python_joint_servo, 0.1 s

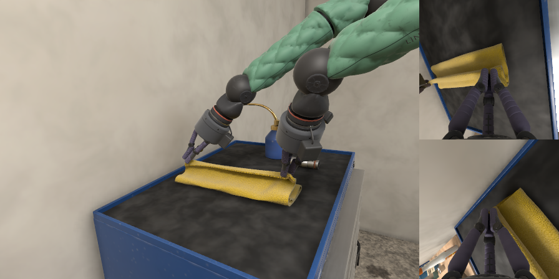R joints 29 48 8 62 -51 16 -112, 729 -582 64, 57 -32 -76, -76 -56 -33, 5. L joints -40 75 5 52 12 45 85, 525 -388 70, -5 -48 -87, -81 53 -25, 6. Torso joints 344. Camera 793 109 289, -18 -95 -24, -98 20 -6
right.servo_j([0.513, 0.833, 0.148, 1.074, -0.894, 0.276, -1.956])
right.gripper.move(0.005)
left.servo_j([-0.695, 1.314, 0.080, 0.911, 0.213, 0.781, 1.492])
left.gripper.move(0.006)
torso.move(0.344)

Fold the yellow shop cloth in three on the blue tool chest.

right.servo_j([0.544, 0.846, 0.197, 1.043, -0.972, 0.234, -1.886])
right.gripper.move(0.036)
left.servo_j([-0.706, 1.364, 0.094, 0.890, 0.221, 0.748, 1.495])
left.gripper.move(0.036)
